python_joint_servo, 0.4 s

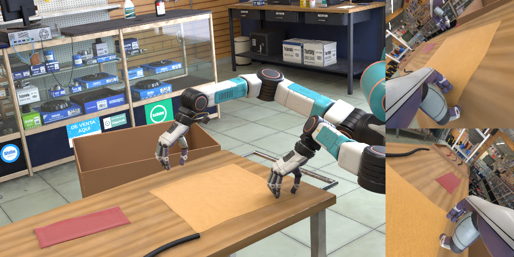R joints -11 113 27 83 104 -54 11, 617 -509 82, 0 0 -100, 100 -9 0, 38, tips 15 21 122, 21 74 123, 4 74 123, -12 75 120, -28 76 107. L joints 117 -1 -86 114 63 -85 86, 410 -210 15, 1 -1 -100, -85 53 -1, 39, tips 16 -21 122, 21 -75 123, 4 -75 123, -12 -76 120, -27 -75 107. Torso joints 150. Camera 1389 854 725, -50 -80 -32, -82 56 -10
right.servo_j([-0.196, 1.970, 0.479, 1.448, 1.812, -0.947, 0.190])
right.gripper.move(0.038)
right.move_thumb(0.015, 0.021, 0.122)
right.move_index(0.021, 0.074, 0.123)
right.move_middle(0.004, 0.074, 0.123)
right.move_ring(-0.012, 0.075, 0.120)
right.move_little(-0.028, 0.076, 0.107)
left.servo_j([2.037, -0.024, -1.506, 1.996, 1.107, -1.492, 1.503])
left.gripper.move(0.039)
left.move_thumb(0.016, -0.021, 0.122)
left.move_index(0.021, -0.075, 0.123)
left.move_middle(0.004, -0.075, 0.123)
left.move_ring(-0.012, -0.076, 0.120)
left.move_little(-0.027, -0.075, 0.107)
torso.move(0.150)

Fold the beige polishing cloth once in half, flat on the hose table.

right.servo_j([-0.248, 1.999, 0.503, 1.442, 1.845, -0.915, 0.164])
right.gripper.move(0.039)
left.servo_j([2.042, 0.035, -1.481, 2.155, 1.134, -1.556, 1.583])
left.gripper.move(0.045)
left.move_thumb(0.014, -0.016, 0.123)
left.move_index(0.021, -0.074, 0.123)
